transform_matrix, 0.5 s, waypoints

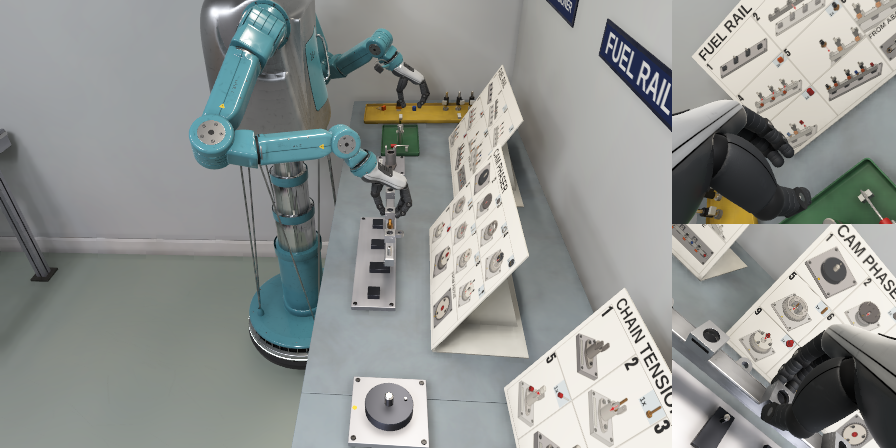R 337 -411 992, 0 0 -100, 100 1 0, 18, tips 15 30 124, 20 62 126, 4 63 125. L 400 170 1020, 0 0 -100, -100 -1 0, 36, tips 15 -21 124, 21 -72 125, 4 -72 125. Base. Camera 344 -1449 1704, -11 80 -58, 99 10 -6
right matrix: -0.011 1.000 0.003 0.337 1.000 0.011 0.000 -0.411 0.000 0.003 -1.000 0.992; gripper: 0.018; thumb: 0.015 0.030 0.124; index: 0.020 0.062 0.126; middle: 0.004 0.063 0.125
left matrix: 0.008 -1.000 0.001 0.400 -1.000 -0.008 -0.005 0.170 0.005 -0.001 -1.000 1.020; gripper: 0.036; thumb: 0.015 -0.021 0.124; index: 0.021 -0.072 0.125; middle: 0.004 -0.072 0.125
base: 0.000 0.000 0.000

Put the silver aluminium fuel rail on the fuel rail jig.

right matrix: -0.008 1.000 -0.001 0.305 1.000 0.008 -0.005 -0.448 -0.005 -0.001 -1.000 0.950; gripper: 0.003; thumb: 0.017 0.058 0.112; index: 0.020 0.042 0.118; middle: 0.004 0.052 0.121
left matrix: 0.008 -1.000 0.001 0.400 -1.000 -0.008 -0.003 0.171 0.003 -0.001 -1.000 1.020; index: 0.021 -0.073 0.125
